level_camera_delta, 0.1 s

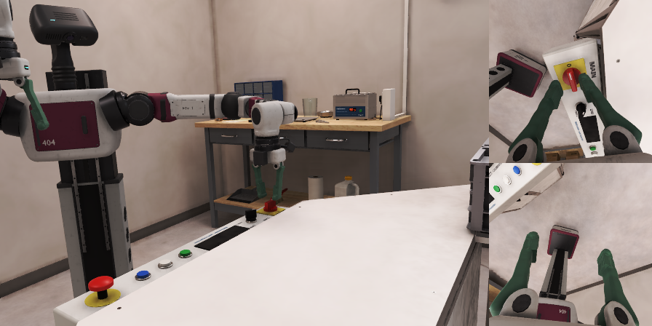R -445 48 748, 0 100 0, -99 0 -15, 100. L 51 285 1034, 0 100 0, 80 0 -60, 30. Camera 1166, -1 19 98, 100 5 0

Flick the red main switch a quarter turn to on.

R500500500 L500505500500500500499
